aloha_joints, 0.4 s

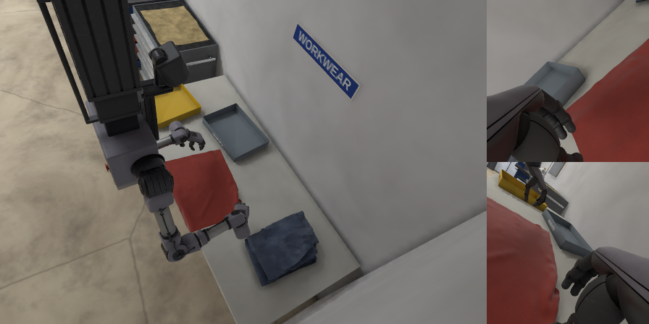R joints -5 25 99 70 -63 -65, 429 -269 919, 16 22 -96, 51 81 27, 45, tips 15 17 124, 23 77 125, 5 77 125, -13 77 121, -35 78 109. L joints -12 -4 107 6 -56 -16, 419 225 904, 6 -1 -100, -98 21 -6, 27, tips 15 -26 124, 22 -68 125, 5 -68 125, -13 -68 122, -33 -69 109. Torso joints 626. Base. Camera -86 -785 2415, 39 43 -81, 86 -48 16
[-0.206, -0.075, 1.867, 0.106, -0.979, -0.279, 0.28, 0.015, -0.026, 0.124, 0.022, -0.068, 0.125, 0.005, -0.068, 0.125, -0.013, -0.068, 0.122, -0.033, -0.069, 0.109, -0.090, 0.437, 1.723, 1.230, -1.105, -1.128, 0.47, 0.015, 0.017, 0.124, 0.023, 0.077, 0.125, 0.005, 0.077, 0.125, -0.013, 0.077, 0.121, -0.035, 0.078, 0.109, 0.626, 0.000, 0.000, 0.000]

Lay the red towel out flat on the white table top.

[-0.206, -0.075, 1.867, 0.108, -0.980, -0.279, 0.28, 0.015, -0.026, 0.124, 0.022, -0.068, 0.125, 0.005, -0.067, 0.125, -0.013, -0.067, 0.122, -0.032, -0.069, 0.109, 0.036, 0.266, 1.630, 0.992, -1.371, -1.260, 0.49, 0.015, 0.016, 0.124, 0.023, 0.078, 0.125, 0.005, 0.078, 0.125, -0.013, 0.078, 0.121, -0.035, 0.079, 0.109, 0.626, 0.000, 0.000, 0.000]
